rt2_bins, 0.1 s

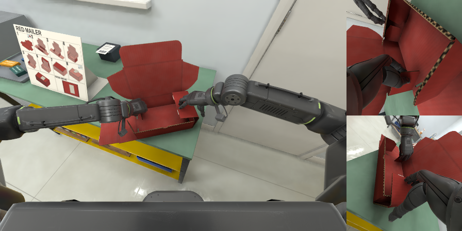R 455 -77 856, 16 4 -99, 37 93 10, 81, tips 13 -12 103, 18 89 104, 3 90 105, -11 90 102, -24 88 86. L 485 156 804, 44 27 -86, -49 87 3, 0, tips 12 -34 104, 18 -43 106, 3 -43 105, -10 -42 102, -22 -40 91. Base. Head 0 54. Camera 125 0 1283, 58 0 -81, 0 -100 0

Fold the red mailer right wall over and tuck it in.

0 130 128 126 134 125 138 0 128 128 128 128 128 128 128 128 128 128 128 128 128 128 128 128 128 128 128 128 128 253 128 128 129 128 128 128 128 128 128 128 128 128 128 128 128 128 128 128 128 128
